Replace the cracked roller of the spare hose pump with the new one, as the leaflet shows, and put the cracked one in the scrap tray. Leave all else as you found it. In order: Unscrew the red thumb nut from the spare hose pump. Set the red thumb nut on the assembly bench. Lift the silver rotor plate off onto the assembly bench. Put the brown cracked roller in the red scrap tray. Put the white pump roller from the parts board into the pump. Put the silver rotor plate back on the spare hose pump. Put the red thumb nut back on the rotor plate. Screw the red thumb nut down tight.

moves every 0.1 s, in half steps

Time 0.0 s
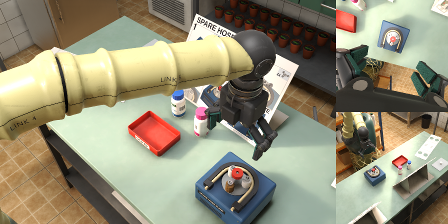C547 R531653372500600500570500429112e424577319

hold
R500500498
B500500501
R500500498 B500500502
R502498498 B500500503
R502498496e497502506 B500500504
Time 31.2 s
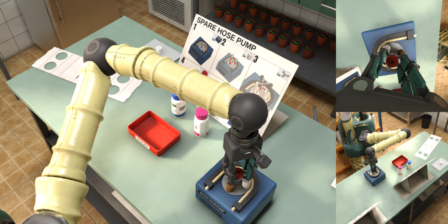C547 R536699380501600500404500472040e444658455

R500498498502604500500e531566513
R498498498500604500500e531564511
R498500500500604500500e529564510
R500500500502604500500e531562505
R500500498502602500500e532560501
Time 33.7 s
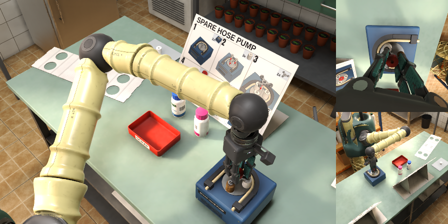C547 R536699379500600500417500444026e442653454

R500498500500408500500e476438478
R500498500500408500500e478434474
R500498500500408500500e477432468
R500498500500408500500e477430466
R502498500500406500500e479430462
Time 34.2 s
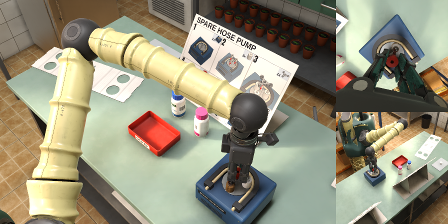C547 R536699379500600500488500401026e436636446

R500498500500406500500e480430458
R500498500500408500500
R500498500500408500500e482428449
R500496500500408500500e485432447
R500496502500408500500e485432443
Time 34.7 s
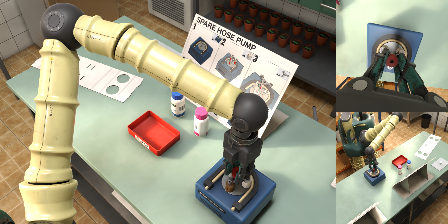C547 R536699379500600500568500426026e431617433

R500496502500408500500
R500496502500408500500e490430431
R500496502502408500500e492434428
R500496502502408500500
R500496502502408500500e497436416
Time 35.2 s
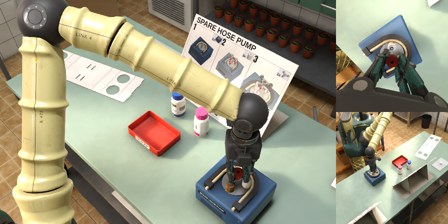C547 R536699379500600500600500503026e429599415

R500496502502408500500
R500496502500408500500e502442407
R500496502502408500500e506446405
R498494502502408500500
R498494500502408500500e513452399
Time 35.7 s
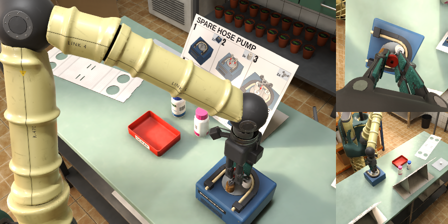C547 R536699379501600499563500578026e430585391

R498494500502414500500
R498494502500446500500
hold
hold
R498498500
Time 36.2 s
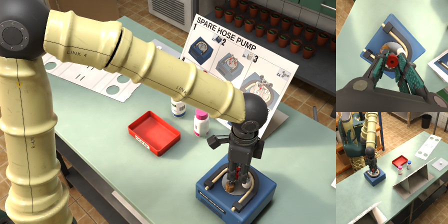C547 R537699379501600500535500594026e432579378

R498500500500500502515
R498500500500500502513
hold
hold
R500500500500508500500
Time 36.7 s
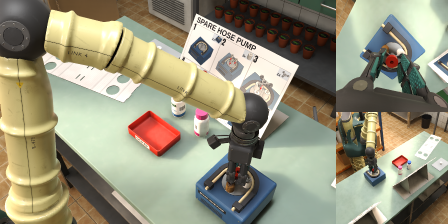C547 R536699379500600500534500594040e433579378

R500500500500544500500e488520551
R498500500500582500500e482538594
R498500502500602500500e481548610
R498500500500606500500e487554611
R500500498500606500500e491560607
